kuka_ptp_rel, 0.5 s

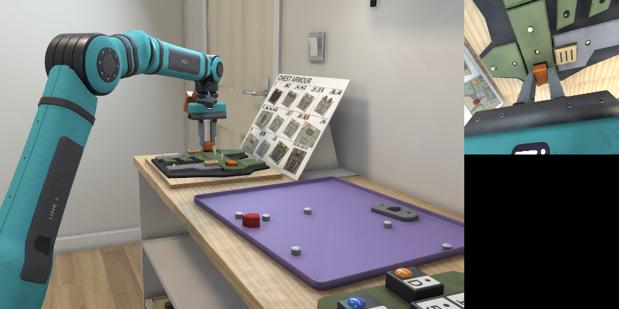R joints -59 26 72 0 82 -44, 503 729 63, 0 0 -100, -98 -22 0, 23. Base. Camera 372 -739 333, 14 97 -21, 99 -14 0

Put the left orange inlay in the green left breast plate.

PTP_REL {A1 -0.03, A2 0.05, A3 1.16, A4 0.00, A5 -1.21, A6 0.03}
GRIP(12.1)
